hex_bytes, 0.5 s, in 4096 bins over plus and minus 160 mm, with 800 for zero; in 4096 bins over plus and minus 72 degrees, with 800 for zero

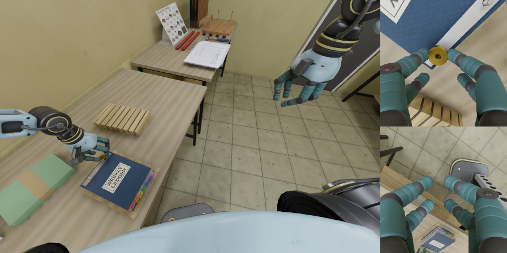R 290 255 288, 0 100 0, 34 0 -94, 12, tips 18 -21 131, 19 8 131, -19 8 131, -19 -21 131. L -372 488 219, 3 100 1, -93 3 -37, 20, tips 18 11 133, 19 -25 134, -19 -28 131, -19 28 131. Base. Camera 570, 0 80 59, 100 0 0

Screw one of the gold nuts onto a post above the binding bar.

800800800800800800E2F8008008008008008008008008008008008007E77B18077FB816A3FF46800800800800800800800800800800800800800800800
